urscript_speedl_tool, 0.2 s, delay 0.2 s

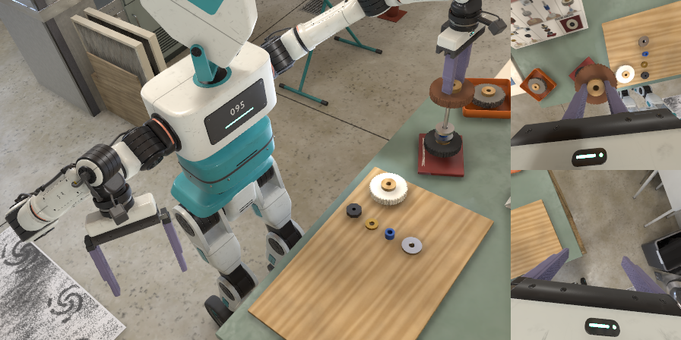R -345 827 520, 11 94 -32, -95 0 -32, 128. L 372 823 1001, 0 100 0, -73 0 -68, 41. Camera 1166, -11 72 68, 99 15 0

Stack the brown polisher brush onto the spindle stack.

speedl(in_tool([0.000, 0.000, 0.000, 0.00, 0.00, 0.00]), a=5) # right
rq_move(0) # right
speedl(in_tool([-0.057, -0.115, 0.002, 0.00, 0.00, 0.00]), a=5) # left
rq_move(188) # left
